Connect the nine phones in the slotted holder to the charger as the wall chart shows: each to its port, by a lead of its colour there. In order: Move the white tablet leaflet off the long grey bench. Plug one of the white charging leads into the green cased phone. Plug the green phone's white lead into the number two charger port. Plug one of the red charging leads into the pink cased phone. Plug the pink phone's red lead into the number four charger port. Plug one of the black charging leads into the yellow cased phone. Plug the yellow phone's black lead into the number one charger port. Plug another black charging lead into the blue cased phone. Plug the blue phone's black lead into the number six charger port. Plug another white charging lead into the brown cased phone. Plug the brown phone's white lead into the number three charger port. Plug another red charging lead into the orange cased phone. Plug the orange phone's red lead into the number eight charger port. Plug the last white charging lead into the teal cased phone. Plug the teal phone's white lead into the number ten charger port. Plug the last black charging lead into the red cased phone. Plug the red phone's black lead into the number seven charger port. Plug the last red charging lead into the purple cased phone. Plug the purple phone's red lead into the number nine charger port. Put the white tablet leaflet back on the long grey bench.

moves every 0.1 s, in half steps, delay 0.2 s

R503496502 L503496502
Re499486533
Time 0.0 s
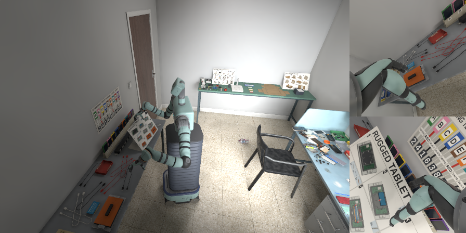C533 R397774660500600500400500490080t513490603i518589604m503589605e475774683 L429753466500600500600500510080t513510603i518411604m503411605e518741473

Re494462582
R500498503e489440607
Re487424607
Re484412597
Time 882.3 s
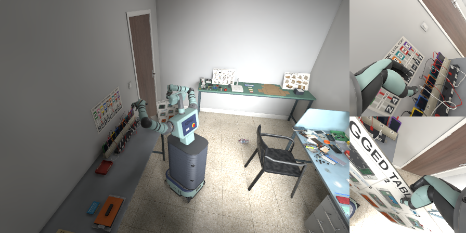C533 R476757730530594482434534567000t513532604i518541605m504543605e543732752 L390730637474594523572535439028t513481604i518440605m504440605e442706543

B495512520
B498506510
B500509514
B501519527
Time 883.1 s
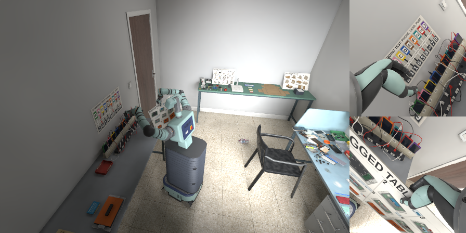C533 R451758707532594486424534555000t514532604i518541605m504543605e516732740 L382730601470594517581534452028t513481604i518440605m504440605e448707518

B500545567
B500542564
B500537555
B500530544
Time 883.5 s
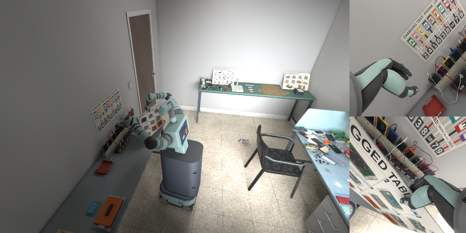C533 R419757667535594495413534536000t514532604i518541605m504543605e473732714 L377730548467594511590535472028t513481604i518440605m504440605e461706481

B501520530
B501510514
hold
hold
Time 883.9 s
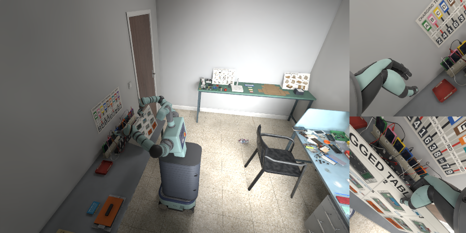C533 R409757648535594499410534528000t514532604i518541605m504543605e458732701 L378731525466594508592535481028t513481604i518440605m504440605e469706468

hold
hold
hold
hold
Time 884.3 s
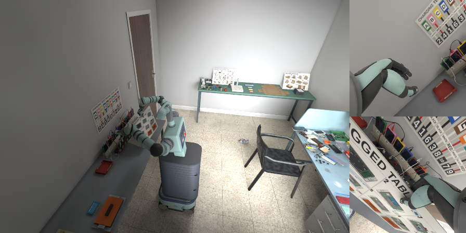C533 R410757650535594498410534528000t514532604i518541605m504543605e458732700 L378730527466594507592535481028t513481604i518440605m504440605e468706468

hold
hold
R504514501
R504534498t505530483m500492495
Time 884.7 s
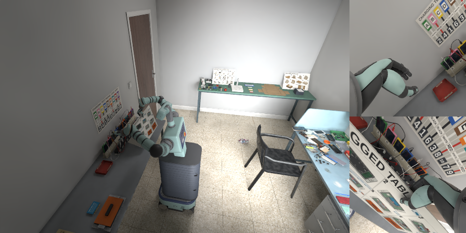C533 R409757649535594498410534528000t514532604i518541605m504543605e458732700 L378730527466594507592535481028t513481604i518440605m504440605e468706468

R502544497500502500500
R501546498
R496542502
R486534504
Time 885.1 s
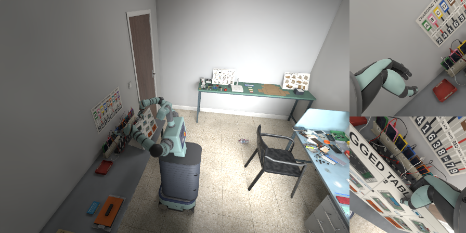C533 R410767649535594498410534528000t513532604i517541605m504543604e458737702 L378730527466594507592535481028t513481604i518440605m504440605e468706468

R477522507e484532495
R473514509e484532495
R473510509
R473512509
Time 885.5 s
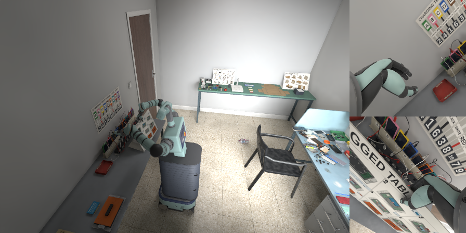C533 R404774650535594497411534529000t513533604i517541605m504543604e455744702 L378730527466594507592535481028t513481604i518440605m504440605e468706468

R473512509
R477510507
R488504506
R499498502
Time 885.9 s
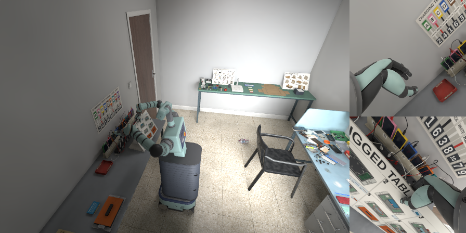C533 R398777652535593497411535528000t513533604i518542605m504543604e452748700 L378730527466594507592535481028t513481604i518440605m504440605e468706468

hold
hold
hold
hold
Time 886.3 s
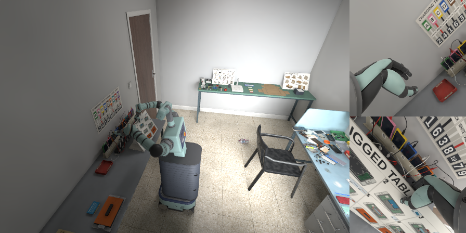C533 R398777653535594498410534528000t513533604i518542605m504543605e452748700 L378730527466594507592535481028t513481604i518440605m504440605e468706468

R503496500
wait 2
Rt503516494i499488495m500496498
R503498500t501500500i500499500m500499500
Rt500499500i500501500m500501500
Rt500499499i500501499m500501499
R503496500t500499499i500504500m500502499
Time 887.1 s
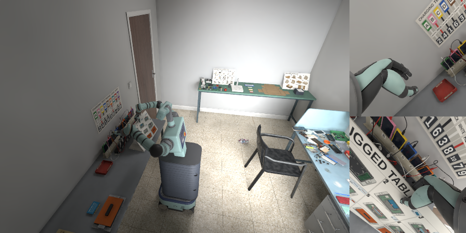C533 R398777652535594498410534528000t513531604i517544606m504544605e452748700 L378730527466594507592535481028t513481604i518440605m504440605e468706468

Rt500499500i500504500m500503500
Rt500492500i501514500m500509501
Rt500487501i501521498m500514501
Rt500483500i500526494m500516500
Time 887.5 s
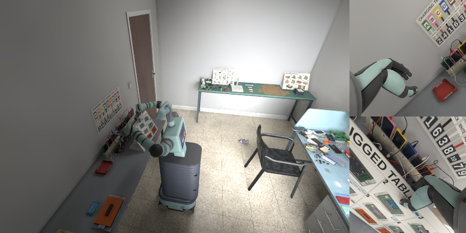C533 R398777652535594498410534528008t513528604i517548607m504549605e452748700 L378730527466594507592535481028t513481604i518440605m504440605e468706468

Rt500484500i500519498m500517500
Rt500490500i500509501
Ri500501502
hold
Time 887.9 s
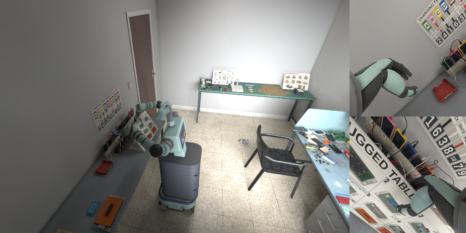C533 R398777652535594498410534528048t513510604i518572604m504568605e452748700 L378730527466594507592535481028t513481604i518440605m504440605e468706468

hold
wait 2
R500488500
R494472501
R486450502
